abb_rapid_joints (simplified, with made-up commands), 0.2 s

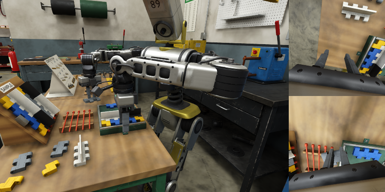R joints 80 71 -80 124 -93 92 -34, 352 -283 96, 0 -1 -100, -100 5 0, 18. L joints 91 38 -87 105 92 -94 42, 426 136 131, 0 0 -100, -42 -91 0, 52. Torso joints 408. Base. Camera 706 540 412, -64 -69 -34, -74 67 2
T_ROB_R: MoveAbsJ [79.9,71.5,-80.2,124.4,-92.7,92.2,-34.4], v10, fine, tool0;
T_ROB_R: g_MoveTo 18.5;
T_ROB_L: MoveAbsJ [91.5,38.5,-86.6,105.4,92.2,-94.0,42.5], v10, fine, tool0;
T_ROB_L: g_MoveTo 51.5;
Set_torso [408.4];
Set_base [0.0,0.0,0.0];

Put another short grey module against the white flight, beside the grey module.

T_ROB_R: MoveAbsJ [79.7,64.5,-79.7,128.5,-93.0,93.5,-16.5], v300, fine, tool0;
T_ROB_R: g_MoveTo 0.5;
T_ROB_L: MoveAbsJ [91.5,38.5,-86.6,105.4,92.2,-94.0,42.4], v10, fine, tool0;
Set_base [0.1,0.0,0.0];
